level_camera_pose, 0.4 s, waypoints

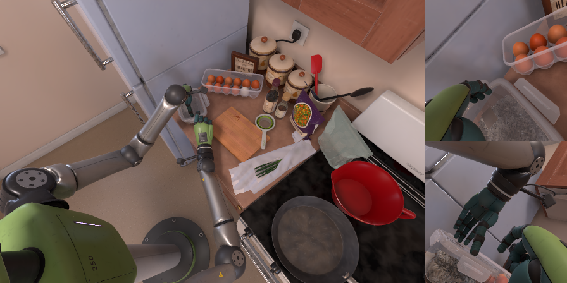R -114 759 488, -6 51 86, -4 -86 51, 41, tips 15 8 117, 15 86 118, 6 44 74, -10 40 66, -22 39 60. L -161 758 589, 7 100 1, 12 0 -99, 96, tips 16 25 116, 21 -118 116, 3 -120 118, -12 -120 114, -28 -115 94. Camera 830, -7 89 45, 100 8 0
R471690372494551586496414551041t500500500i500500500m500500500r500500500l500500500 L460689397507600501512500401096t500500500i500500500m500500500r500500500l500500500

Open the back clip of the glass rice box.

R468691384494550586497413550041t500501500m500500499l501500501 L460691397507600500513499401096t502500500i500499499m501501500r497503501l500499499
